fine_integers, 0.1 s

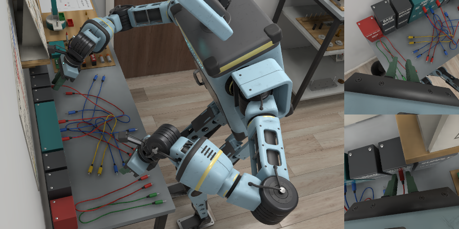R 614 -225 88, 54 -1 -84, -1 -100 0, 23. L 470 278 182, 36 -33 -87, -67 -74 0, 23. Base. Camera 668 898 1110, -32 -62 -72, -94 33 13
61413,-22530,8751,30108,-167,8775,2270,46988,27754,18160,26804,-10424,7048,2282,0,0,0

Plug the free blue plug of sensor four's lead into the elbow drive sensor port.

60614,-22431,10000,30108,-166,8772,2270,46985,27737,18140,26804,-10425,7048,2282,-8,0,-1
